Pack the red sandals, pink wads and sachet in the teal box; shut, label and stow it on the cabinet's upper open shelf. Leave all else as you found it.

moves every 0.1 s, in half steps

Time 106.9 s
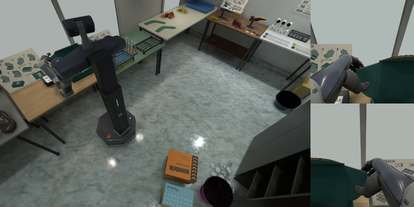C553 R314744623431571487454470584045t515517624i521577625m504577625r487577621l473579609e400759556 L251743559512571570584530455045t515483624i521423626m504423625r488423622l473421609e315757466

L502498498
hold
Rt500508500i500492500m500492500r500492500l500492500 Lt500492500i500509500m500508500r500508500l500508500
Rt500512500i500489500m500489500r500488500l500488500 Lt500488500i500512500m500512500r500512500l500512500
Rt500511500i500489500m500488500r500488500l500489500 Lt500488500i500513500m500512500r500512500l500512500
Rt500510500i500489500m500488500r500488500l500488500 Lt500489500i500512500m500512500r500512500l500512500
Rt500509500i500491500m500495500r500495500l500495500 Lt500494500i500506500m500505500r500505500l500505500
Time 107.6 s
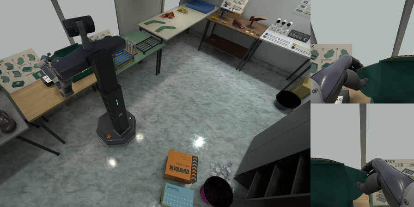C553 R314744623431571487454470584022t515528624i521565625m504564625r487565622l473567609e400759556 L251743559512571570584530455020t515471625i521436626m504436625r488435622l472434609e315757466

Rt500503500i500496500m500495500r500495500l500495500 Lt500496500i500505500m500505500r500505500l500505500
Rt500503500i500497500 Lt500498499i500503499m500501500l500502500
Rt500502499m500499499 Lt500490497i500507498m500504499
Rt501511496i500494498m500498498 Lt500497499i500502499m500501499
Rt500502500i500499500m500499500 Lt500492498i500504499m500502499r500502500l500502500
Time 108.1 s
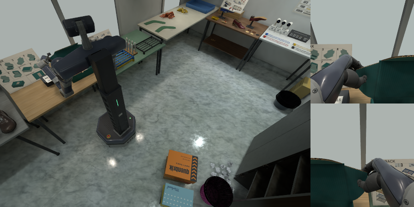C553 R314744623431571487454470584004t516538623i521556625m504558624r487558622l473560609e400759556 L251743559513571570584530455003t515462623i521445625m504443625r488442622l472440609e315757466

Rt500507498i500496499m500497500r500495500l500496500 Lt501490497i499506498m500502499r500506500l500506500
Rt501514495i499492497m500496499l500494500 Lt501491497
Rt502516493i499491496m500496498 Lt501493498r500503499l500504500
Rt501512496i500493498r501496498 Lt500495498i500503499m500501500r500503499
Rt501508497i500495498m500497499l500499500 Lt500496499m500500501
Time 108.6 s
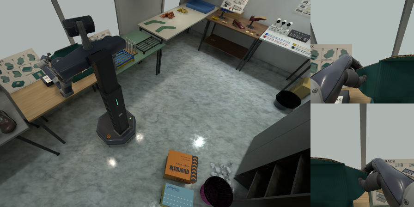C553 R314744623431571487454470584000t516541622i520555625m504555624r487555622l473554609e400759556 L251743559513571570584530454001t515461623i520446625m504444624r487445622l472446609e315757466

Rt501506498m500498500r501497499 Lt500498500i500502500r501502499
Rt500506498i500496498r501498499 Lt500498499
R503498490498512500500t501514495i500492497m500496499r501497499 L509500497498490498500t501490496i500506498m500502499r501503499
R509498481494526497500t502521490i499488495m500495497r500496498 L517500493497474493500t502480492i500511495m501504498r500503499
R512498474492534497500t502521490m500494497r500496498 L524500489495466491500t503476489i499514494m501505497r500504498
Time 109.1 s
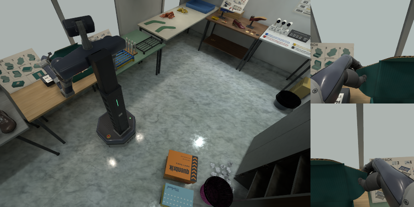C553 R315744622431571492462472588000t516541622i521555624m504555625r487555622l473554610e401760553 L252743559508571570588528462000t515460623i521446625m504445624r487445622l472446609e317758466

R510500473490536497500t503521490i499487495m501493497r501495498l500499500 L526498490495464491500t503478490i499513494r501505498
R508500475488536496500t503520491 L526498492498464490500t503478490i499514494m500506497r501506497l500501500
R508500475488534496500 L525500496498466488500
R506498475486532496500 L525500498498466486500
R502498476482532497500 L526498500498468484500
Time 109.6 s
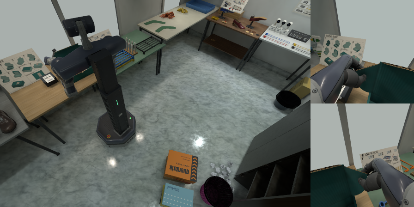C553 R318743617433574508492483598000t515542622i520554625m505555625r488556622l473553610e400762547 L257743556492574567598517493000t515459623i521447625m504445624r487444622l472447609e323760469

R500498476480532499500 L526498502499468482500
R498500473480532501500t503522490m500492497l500499500 L526500504501468480500
R496500473480530501500 L526500504501470478500
R496500473478530501500e470490514 L526500504502472476500
R494500475477530505500 L525500506504472476500
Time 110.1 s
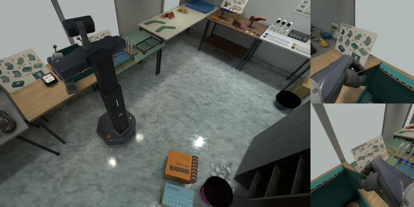C553 R318743611436576513522501597000t515541623i520553624m505554625r488555622l473552610e394760549 L263743556487576564597498522000t515459623i521447625m504446624r487446621l472447609e322757477

R491500476477528507500 L523500508507470479500m500504499r501504499
R489500476476528509500 L523502508509472479500
R489500476478528513500 L523502510512472477500
R487502478479526515500 L522502514515474478500
R487502480479526517500 L522504515517474478500t504476489
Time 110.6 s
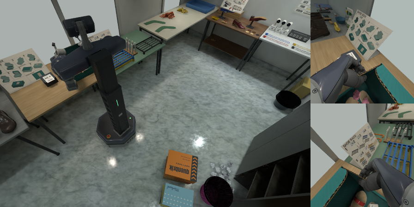C553 R315743606432572516546523586000t515540623i520553624m505554625r488554621l473552609e386757549 L268743558483572567585476546000t515460623i521447625m504446624r488447621l472447609e322755484

R487504480483524520500t504525489m500494497r500498499 L522506514519476483500
R489508476486518522500 L523508512522482487500
R500518472496512526500 L530518501527490496500
R511528465508504529500i500489496m500490496 L538528490529496508500m501508497r500505498
R520536461516498531500 L543536480530502517500
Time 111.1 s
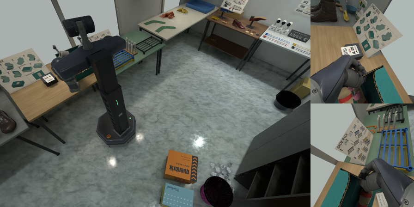C553 R316746601423558527554536576001t514540623i520554625m505557625r488557622l473552609e393760543 L273746557473558577576464554001t515461623i521447625m504443625r488443622l472447609e329759479

R524542461518494531500 L543540480531506519500
R524542463519494531500 L541540480531506519500
R524542463520494529500 L542540478529506521500
R523542467519498519500 L538542477521502521500
R520542473521504509500 L529544480509498520500
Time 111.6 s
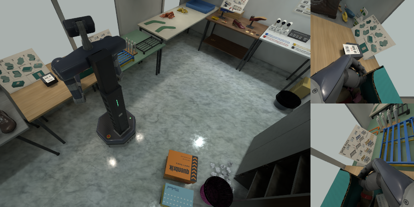C553 R324755593413531539547528584000t514540623i521554625m505557626r488557622l473552609e423764531 L281754549461531586583472548000t515460623i522447625m505443625r487443622l472447609e346764452

R517542478522510499500 L523546483497492520500
R517540480522514491500t506524489m500490495 L521546485490486523500
R512526488515510492500 L513532492492490515500
R503510494
R501502496 L504508501498500500500
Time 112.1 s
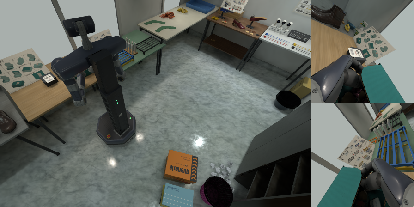C553 R328762590419527552556511582000t515541623i521554625m504555625r488554621l473552609e429763530 L284762545448527581582488556000t515460623i522447624m505445625r487446622l472447609e348764446

Lt505477489
L502506502
Lt505479490i498512495m500505497
Rt505518492i499491497m500492496r500499499 Lt502490497i499505498m500502499r500502499
Rt504515493i500493497m500493496r500499500 Lt500501500i501500500m500499500r500499500
Rt504513495i500494498m500494497r499500500 Lt500502500i501498500m500498500r500498500l500498500
Rt504512495i500495498 Lt500503500i500497500m500497500r500497500l500496500
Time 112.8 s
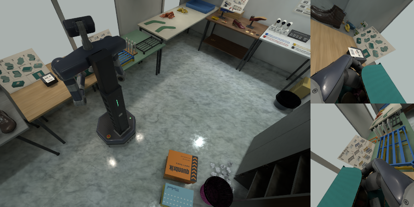C553 R328763590418527551556512582000t516541623i522554625m504555625r487554621l473552609e429763530 L284762545448527581582489556002t516462624i522445625m505444625r487444622l473447609e348764446

Rt504511496 Lt499503500i500497500m500496500r500496500l500495500
Rt503510497i499496499m500495498r501499500 Lt499509500i500490500m500490500r500494500l500485500
Lt500518501i500481500m500485500r499481500l499482500
Rt502510497 Lt500524501i499473499m500482500r499475499l500476500
Rt502509496 Lt500519500i499481500m500482500r501483500l499483500
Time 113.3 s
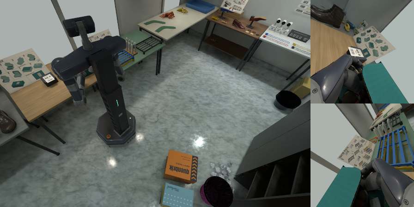C553 R328762590418527551555512582000t516540624i521554625m503555625r488553621l473552609e429763530 L284763546448528581582489556039t515480625i521424625m505427625r487424622l472424610e348764446

Rm501496498 Lt500511500i500492500r501490500l501490499
Lr501497500l501496499
hold
Ll500499500
hold
L504498499
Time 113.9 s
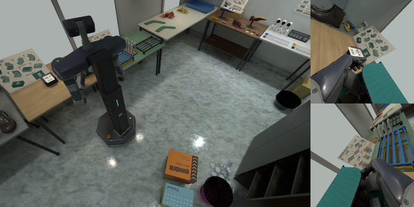C553 R328763590418527551555512582000t516540623i521554625m504555625r488553621l473552609e429763530 L284763546448528581582488556060t515491625i521416625m505415625r488415622l473413609e348764446

L510496498
L530492476m499500500
L549486445
L537484433495504507500
L505488438488510514500
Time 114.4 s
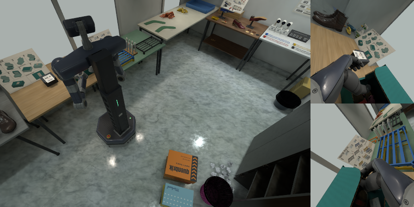C553 R328762590418527551555512582000t517540623i521554625m504555625r488553621l473552609e429763530 L292760535449528581584493554060t515491625i521416625m504415625r488415622l473413609e352762436

L482492447483516520500
Rt501509497i500497498 L473494451480516523500
L475490454478516523500
L480484459478516523500
L483478467478516523500
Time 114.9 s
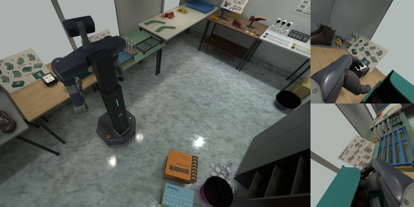C553 R328763590418527551555512582000t517540623i521555625m504555625r488553621l473552609e429763530 L285757522456535583590521539060t515491625i521416625m504415625r488415622l473413609e361754420

L486474476478516523500
L490468486480516523500
Rt500509497 L493462495480516523500
L495456505479516521500
L496450514479516521500
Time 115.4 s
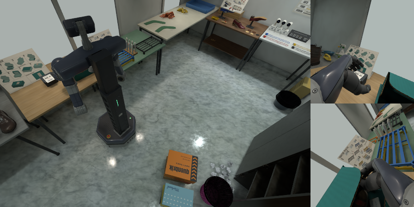C553 R328762590418527551555512582000t516540623i521555625m504555625r488553621l473552609e429763530 L283747521461543581587547517060t515491625i521416625m504415625r488415622l473413609e362751416

L500446516480518523500
L500444516480518523500
L499442518478516523500
L501442518478516523500
L503442521478516523500
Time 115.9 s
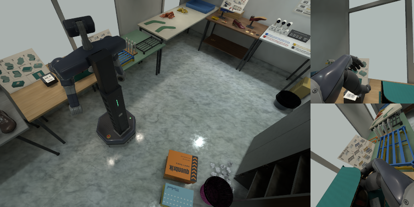C553 R328763590418527551555512582000t516540623i521555625m504555625r488553621l473552609e429763530 L283732526464551578575565492060t515491625i521416625m504415625r488415622l473413609e351754417

L505444523478516523500
L510450530480516523500e442516534
L515456535481514521500
L524468542481514521500
L533478550483514522500
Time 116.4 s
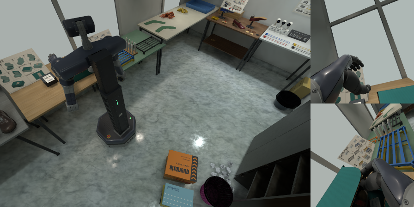C553 R328763590418527551555512582000t516540623i521555625m504555625r488553621l473552609e429763530 L287721536464558573557576468060t515491625i521416625m504415625r488415622l473413609e338760429

L542488559483514520500
L551496566483512518500
L556502571485512518500
L559506576485512518500
L559510576485512516500e565496577
